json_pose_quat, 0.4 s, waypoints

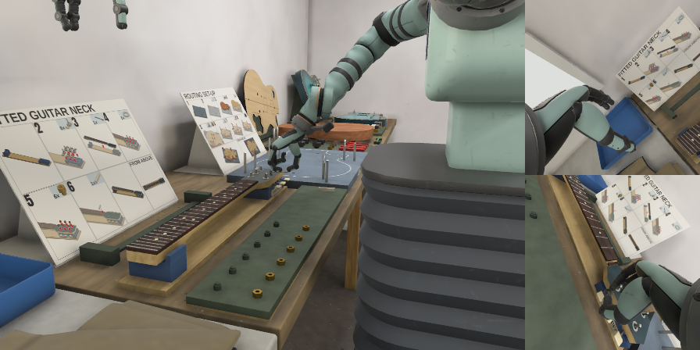R 394 -285 66, 0 0 -100, 88 47 0, 6, tips 15 25 91, 16 48 92, 5 38 54. L 501 254 389, 0 0 -100, -100 0 0, 70, tips 12 2 105, 18 -80 105, 3 -81 105. Base. Camera 77 774 329, 32 -92 -24, -94 -33 0
{"right": {"position": [0.394, -0.285, 0.066], "rotation": [0.001, -0.516, -0.857, -0.002], "gripper": 0.006, "thumb": [0.015, 0.025, 0.091], "index": [0.016, 0.048, 0.092], "middle": [0.005, 0.038, 0.054]}, "left": {"position": [0.501, 0.254, 0.389], "rotation": [0.001, -0.706, 0.708, -0.002], "gripper": 0.070, "thumb": [0.012, 0.002, 0.105], "index": [0.018, -0.080, 0.105], "middle": [0.003, -0.081, 0.105]}, "base": [0.000, 0.000, 0.000]}

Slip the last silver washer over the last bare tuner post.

{"right": {"position": [0.416, -0.304, 0.067], "rotation": [0.000, -0.516, -0.857, -0.001], "gripper": 0.000, "thumb": [0.015, 0.029, 0.090], "index": [0.017, 0.044, 0.090]}, "left": {"index": [0.017, -0.080, 0.105]}}
